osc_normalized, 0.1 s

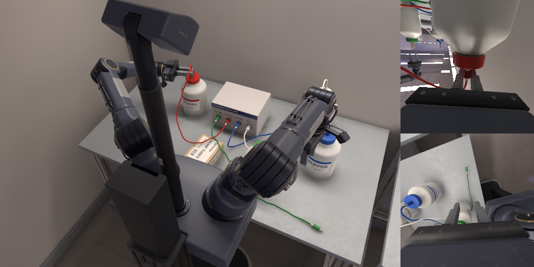R 220 -347 350, -1 -4 -100, -98 20 0, 36. L 579 285 237, 27 -96 -2, 96 27 1, 15. Base. Camera -481 -414 1176, 57 37 -73, 47 -88 -7

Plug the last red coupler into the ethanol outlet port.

[0.000, 0.000, 0.000, 0.000, 0.000, 0.000, 0.35, -0.001, 0.000, -0.022, 0.000, 0.000, 0.000, 1.00, 0.000, 0.000, 0.000]
